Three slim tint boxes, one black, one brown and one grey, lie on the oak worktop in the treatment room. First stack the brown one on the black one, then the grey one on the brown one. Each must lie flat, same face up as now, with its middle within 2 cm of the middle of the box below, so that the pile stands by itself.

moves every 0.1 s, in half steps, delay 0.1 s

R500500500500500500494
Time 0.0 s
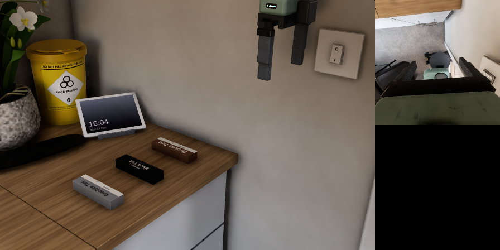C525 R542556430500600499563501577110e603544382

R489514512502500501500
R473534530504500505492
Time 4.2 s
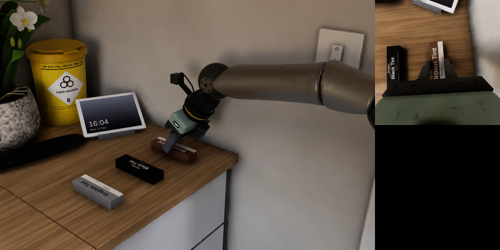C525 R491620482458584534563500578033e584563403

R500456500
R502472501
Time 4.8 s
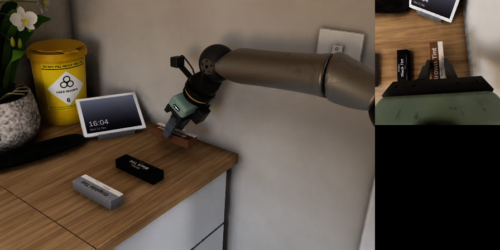C525 R491611482458584534563500578033e585563403

R461500455
R451498442
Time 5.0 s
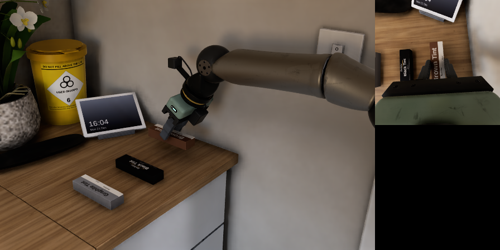C525 R489611478457584534563500578033e584563402

R452496440
R455494440
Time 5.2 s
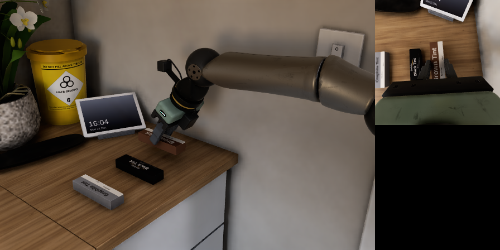C525 R483611472458584534563500578033e581563399

R460496446500498500500
R466506455
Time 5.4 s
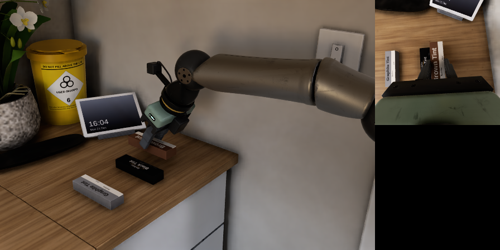C525 R479611465458584534563500578033e579563396

R471514464
R482520477
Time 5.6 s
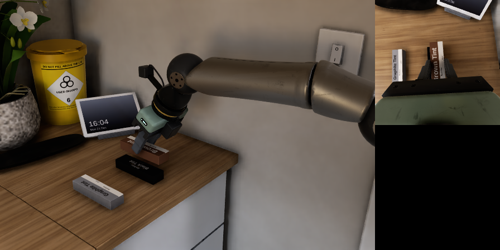C525 R475612461457584534562500578033e577563394

R491524489
R496522495
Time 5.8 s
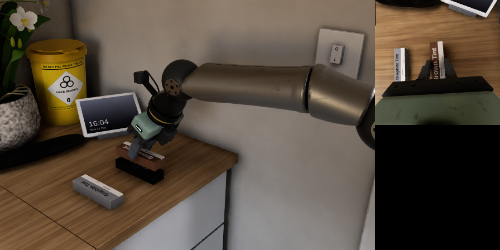C525 R473614459457584534562500578033e576564392

R498516496
R498506499
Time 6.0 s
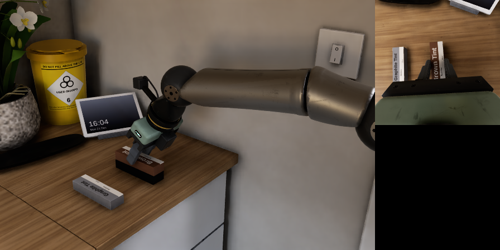C525 R473616458457584534562500578033e575564392

hold
hold
R500502500500500500530
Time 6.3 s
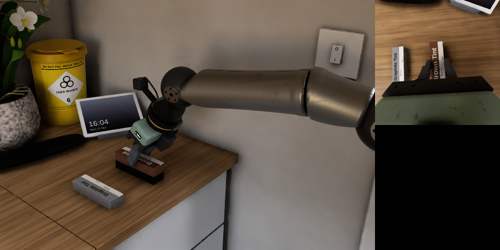C525 R473617458457584534562500578033e575564392

hold
hold
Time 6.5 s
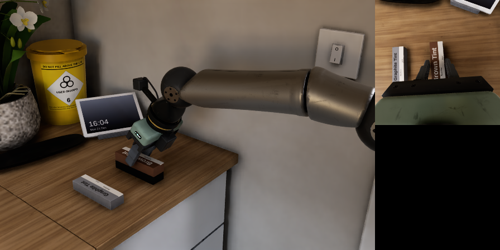C525 R473617458457584534562500578055e575564392

hold
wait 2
R501474498
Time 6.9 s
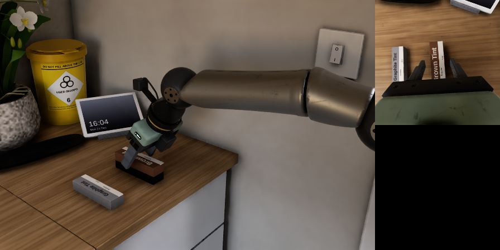C525 R473617458457584534562500578063e575564392

R499450492500500500505
R482446470
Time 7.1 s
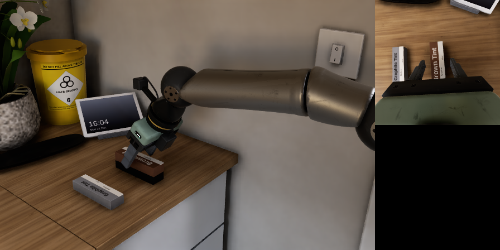C525 R473615458457584534562500578063e576563392

R463462449
R448486435
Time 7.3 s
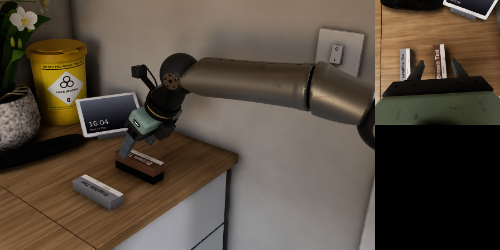C525 R472608455457584534562500578068e575563391

R443506432500500500503
R445524436
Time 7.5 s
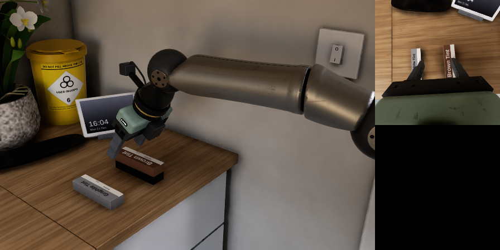C525 R466606448457584534562500578068e571565388

R456528446
R469530460
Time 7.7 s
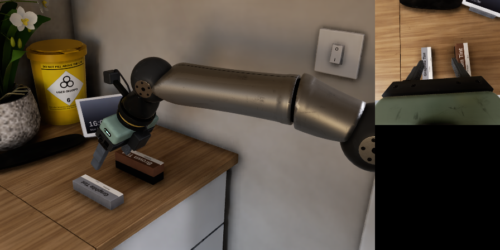C525 R460609441457584533562500578071e567568385

R482526474
R492516487
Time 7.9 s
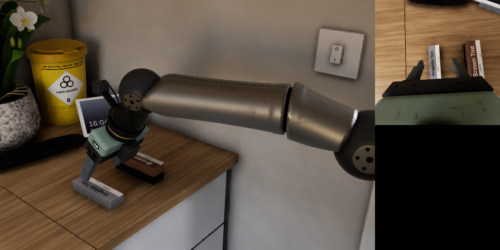C525 R456612436457584534562500578071e565569383

R496506495
hold
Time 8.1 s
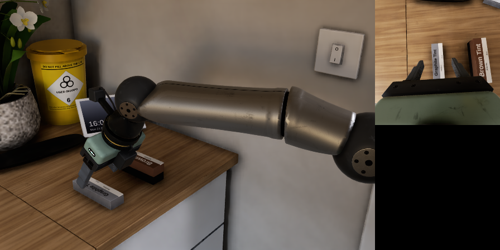C525 R455614434457584534562500578071e564570382

hold
R494520505
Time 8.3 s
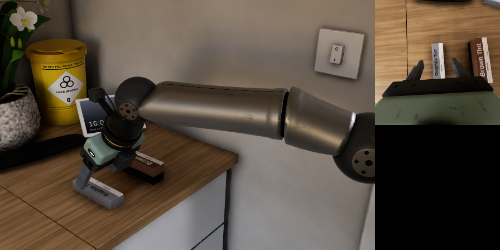C525 R455614434457584534562500578071e564570382

R489540512
R491542509500502500500
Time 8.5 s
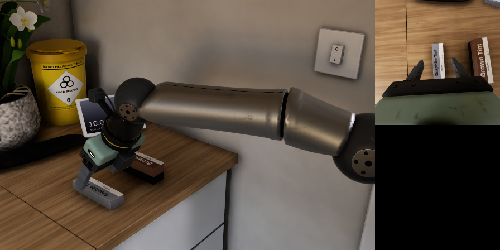C525 R455615435457584534562500578071e564570382

R498528503
R498516499
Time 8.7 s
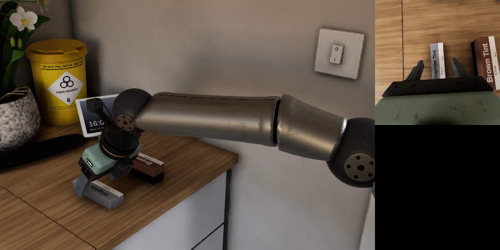C525 R454620436457584534563500578071e563572383

hold
R501500498
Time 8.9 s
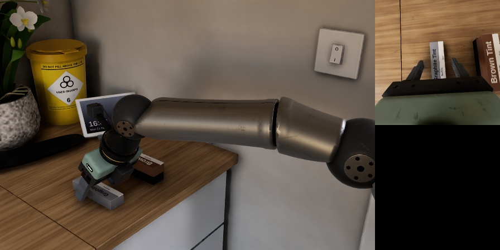C525 R454622436457584534563500578071e562572383

R501500498500500500460
R500500500500500500460
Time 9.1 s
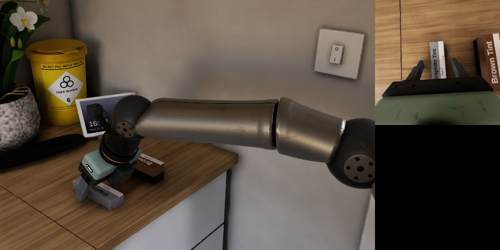C525 R454622436457584534563500578071e563572383

R500500500500500500474
hold
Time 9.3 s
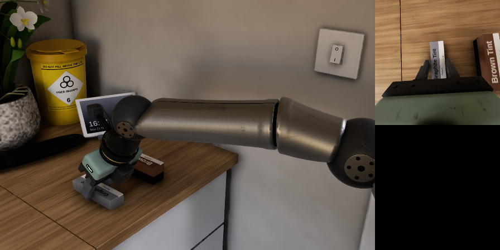C525 R454622436457584534563500578034e563572383

R500502500500500500494
hold
R500498500
R500484500
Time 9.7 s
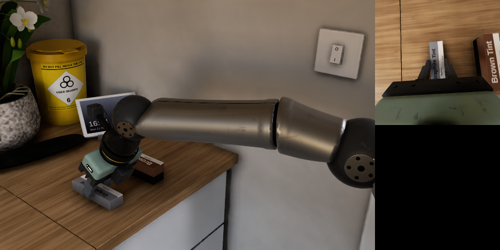C525 R454622436457584534563500578033e563572383

R498466499
R498450499
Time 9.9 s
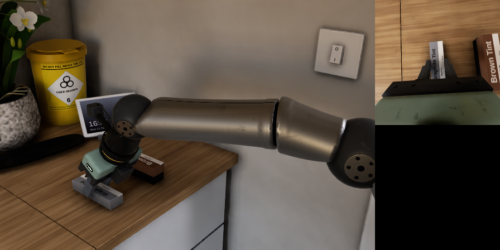C525 R454621436457584534563500578033e563572383

R499442502
R500446503
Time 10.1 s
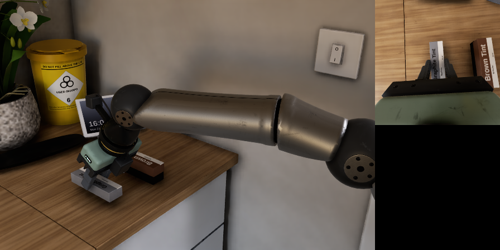C525 R453616436457584534563500578033e562572383

R500458503
R499476502
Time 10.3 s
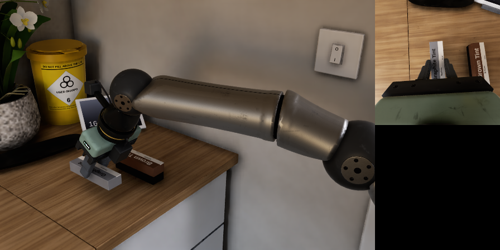C525 R454610436457584534563500578033e562573383

hold
hold
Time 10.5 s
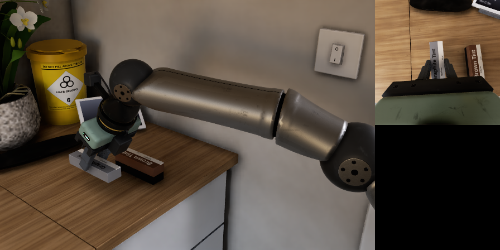C525 R454607436457584534563500578033e561574384

hold
R519500521
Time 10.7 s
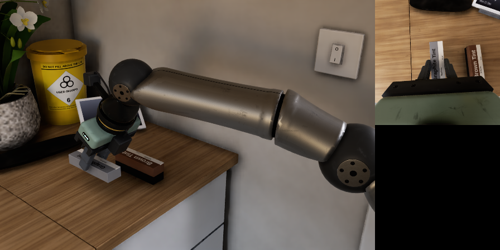C525 R453607436457584534563500578033e561575384

R538502543
R553498553
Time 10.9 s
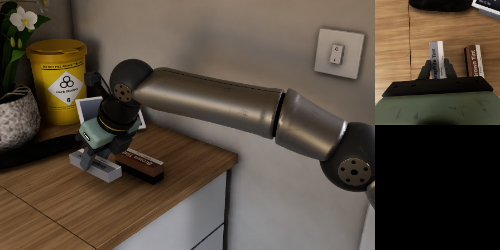C525 R455607438457584534563500578033e562573384

R555496554
R552494555500498500500
